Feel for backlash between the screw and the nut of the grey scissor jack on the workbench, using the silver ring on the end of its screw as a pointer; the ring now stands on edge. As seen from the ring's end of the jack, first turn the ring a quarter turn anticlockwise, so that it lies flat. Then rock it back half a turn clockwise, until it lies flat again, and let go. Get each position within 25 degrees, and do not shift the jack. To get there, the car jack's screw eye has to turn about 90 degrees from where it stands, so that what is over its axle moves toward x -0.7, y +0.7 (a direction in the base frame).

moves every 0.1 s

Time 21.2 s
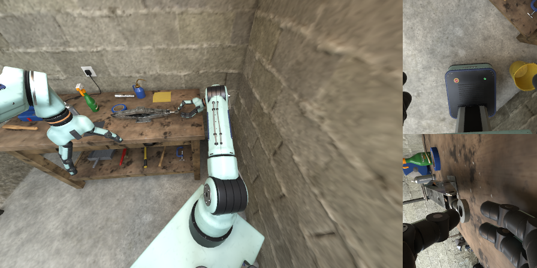C548 R460668457408539494540590484025t500475677i515523679m485524678e514591388 L392615330500600500566500576152t500592677i515409678m485409678e411532244

R517489501t500496500i500504500m500503500
R516486501t500500499i500501500m500501500
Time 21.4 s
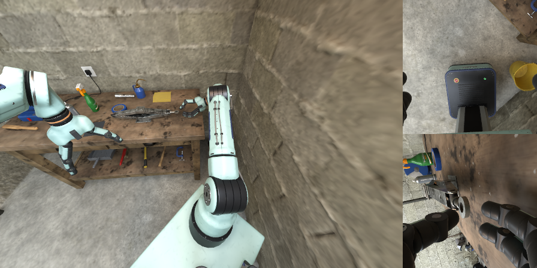C548 R464666458408539494539590484028t500474677i515524679m485524678e516590388 L392615330500600500566500576152t500592677i515409678m485409678e411532244

R513484501t500497499i500503499m500504500
R512482501t500499500i500501500m500501500
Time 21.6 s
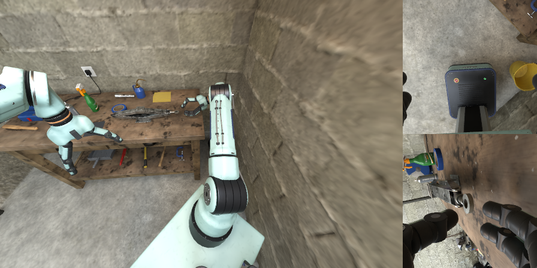C548 R467662458408539494539590484030t500473676i515525678m485525678e518589388 L392615330500600500566500576152t500592677i515409678m485409678e411532244

R511480501t500496500i500504500m500504500
R510479501t500498500i500502500m500502500
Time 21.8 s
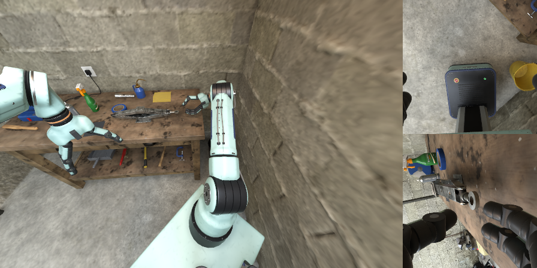C548 R470658458408539494540590484033t500472677i515527678m485527678e519586387 L392615330500600500566500576152t500592677i515409678m485409678e411532244

R508478501t500495500i500505500m500505500
R507478500t500499500i500501500m500501500
